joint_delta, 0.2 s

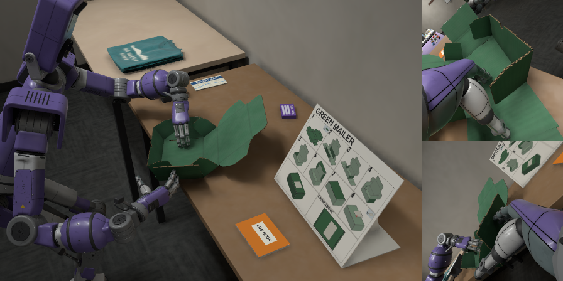R joints 13 35 23 105 127 -60 7, 417 -254 876, 4 100 3, 100 -4 0, 96, tips 15 -12 123, 21 106 124, 4 107 125, -13 107 122. L joints 78 26 -36 88 76 -91 -57, 525 79 798, 5 2 -100, 12 99 2, 96, tips 15 12 123, 21 -106 124, 4 -106 125, -13 -107 121. Torso joints 329. Base. Camera 475 -1444 1818, 9 82 -57, 99 -15 -7

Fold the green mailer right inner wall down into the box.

R490517483553482551526500t500499500i501499500m500500500r500500500 L503499492497491495504500t500500500i500501500m500504501r500500500 T499 B500500500
